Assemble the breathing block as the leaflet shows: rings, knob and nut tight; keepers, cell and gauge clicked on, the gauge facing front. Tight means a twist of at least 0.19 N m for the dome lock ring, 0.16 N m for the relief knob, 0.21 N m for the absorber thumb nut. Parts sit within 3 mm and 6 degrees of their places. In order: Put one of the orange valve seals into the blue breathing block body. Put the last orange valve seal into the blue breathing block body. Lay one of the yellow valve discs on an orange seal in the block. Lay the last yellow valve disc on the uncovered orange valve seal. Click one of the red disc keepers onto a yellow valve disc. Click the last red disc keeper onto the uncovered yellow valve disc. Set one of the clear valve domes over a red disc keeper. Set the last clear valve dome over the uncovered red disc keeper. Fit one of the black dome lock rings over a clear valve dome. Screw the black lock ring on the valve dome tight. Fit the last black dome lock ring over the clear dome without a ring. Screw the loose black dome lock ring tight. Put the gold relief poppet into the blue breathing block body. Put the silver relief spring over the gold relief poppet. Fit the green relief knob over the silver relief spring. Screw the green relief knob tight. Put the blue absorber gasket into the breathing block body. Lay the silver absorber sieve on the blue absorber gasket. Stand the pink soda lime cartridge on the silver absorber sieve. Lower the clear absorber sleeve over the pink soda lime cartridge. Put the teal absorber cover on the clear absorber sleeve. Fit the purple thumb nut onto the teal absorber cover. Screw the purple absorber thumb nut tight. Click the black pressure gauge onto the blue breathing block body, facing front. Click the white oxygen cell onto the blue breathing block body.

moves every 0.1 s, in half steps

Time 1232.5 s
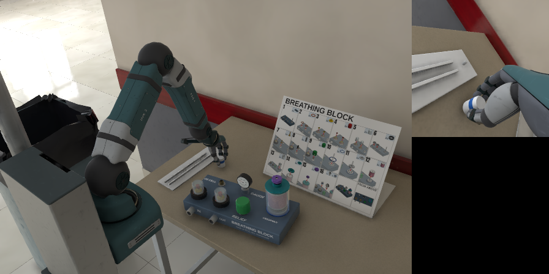C533 R490737578508600496543500590022t515527624i522564625m504564625e456605519

R500472498
R501460496i499491497
R500444490t502515496m500495498
R499436482500502500500i499490497
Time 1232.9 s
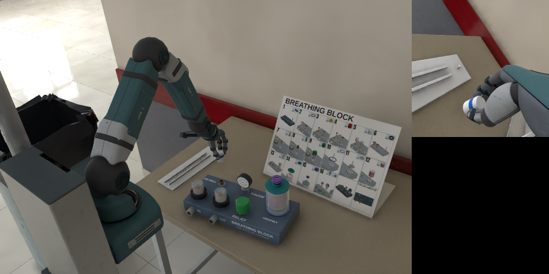C533 R490728577508600496543500590022t515527625i522564625m504564625e453599515

R499438469500504500500t502516495
R499450457500506502500i499489497
R499468443500508502500t502516495
R501482431500508500500t502516496
